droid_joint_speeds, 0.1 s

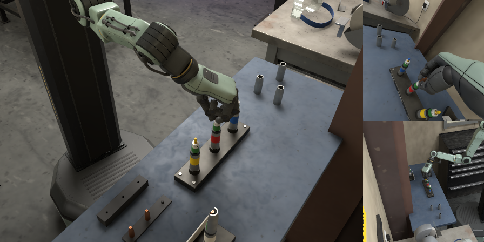R joints 2 13 92 33 -81 -50, 612 105 154, 0 7 -100, 64 77 6, 0, tips 19 47 148, 31 67 149, 8 63 148, -13 50 69. Torso joints 844. Base. Camera 1077 -351 767, -57 43 -70, 60 80 0

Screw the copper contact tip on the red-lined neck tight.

[-0.23, -0.21, 0.31, -0.74, 0.35, 1.44, 1.00, 0.000, 0.000, 0.000, 0.000, 0.000, 0.000, 0.000, 0.000, 0.000, 0.000, 0.000, 0.000, 0.000, 0.000, 0.000, 0.00]
